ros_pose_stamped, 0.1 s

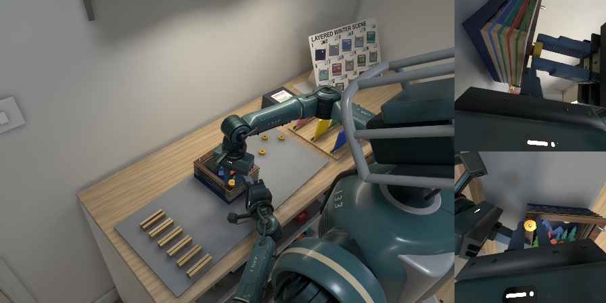R 456 -25 901, 0 0 -100, 96 27 0, 23. L 444 -74 895, 85 -52 -5, 4 -3 100, 0. Base. Camera 9 515 1694, 48 -55 -69, -73 -68 3
right_pose: {position: {x: 0.4559, y: -0.0248, z: 0.9014}, orientation: {x: -0.604, y: -0.797, z: 0.001, w: 0.000}}
right_gripper: {position: 0.0226}
left_pose: {position: {x: 0.4441, y: -0.0741, z: 0.8946}, orientation: {x: 0.632, y: 0.356, z: 0.338, w: 0.600}}
left_gripper: {position: 0.0000}
base: {forward: 0.0000, left: 0.0000, turn_left: 0.000}

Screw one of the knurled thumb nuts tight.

right_pose: {position: {x: 0.4560, y: -0.0246, z: 0.9016}, orientation: {x: -0.604, y: -0.797, z: 0.001, w: 0.000}}
right_gripper: {position: 0.0187}
left_pose: {position: {x: 0.4441, y: -0.0736, z: 0.8879}, orientation: {x: 0.638, y: 0.359, z: 0.335, w: 0.593}}
left_gripper: {position: 0.0005}
